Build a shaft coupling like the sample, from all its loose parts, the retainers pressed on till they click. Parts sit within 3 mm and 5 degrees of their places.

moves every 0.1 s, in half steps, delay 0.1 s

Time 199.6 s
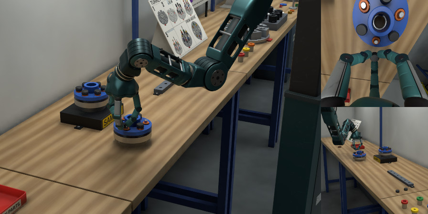C522 R473661619499600500572500431017t500484652i514508652m484509652e537629638

R509504533502516499500
R505508516502508499500
R502508506
hold
hold
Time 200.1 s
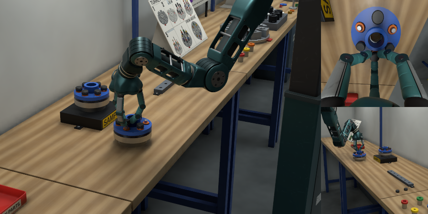C522 R475662625500600500565500424017t500484652i514508652m484509652e538631641

R499500498
Rt500512494i487493493m515490491
hold
R500502500
R502506499
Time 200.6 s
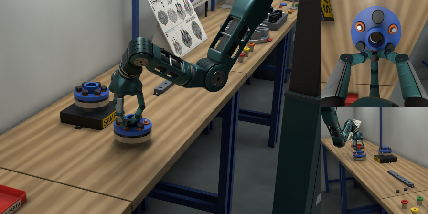C522 R474662625500600500565500424017t500484652i514508652m484509652e538631641

R502508499
R502508499
R500508500
R500508500
hold
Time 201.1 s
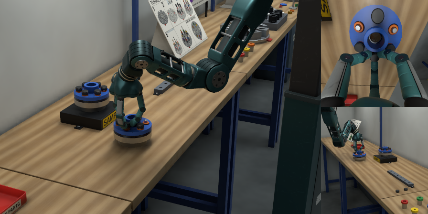C522 R475664624500600500565500424017t500484652i514508652m484509652e539632641

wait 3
Rm515490492
Rm515490492
Rm515490491
Rm515490491
Rm515490491
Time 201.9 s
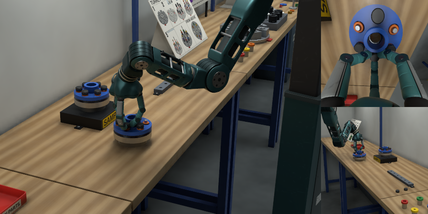C522 R475664624500600500565500424017t500484652i514508652m484509652e539632641

Rm515490491
R500502500m515490491
R500506500m515490492
R500508500m514490492
R500510500m514490492
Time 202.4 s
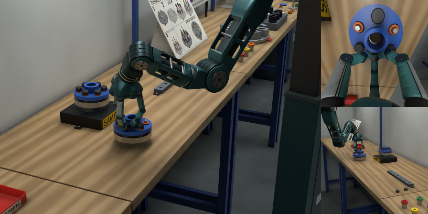C522 R474665624500600500565500424017t500484652i514508652m484509652e539632642

R500512500m514490491
R501514502m514490491
R501516502m514490492
Rm514490492
Ri488494494m514490492
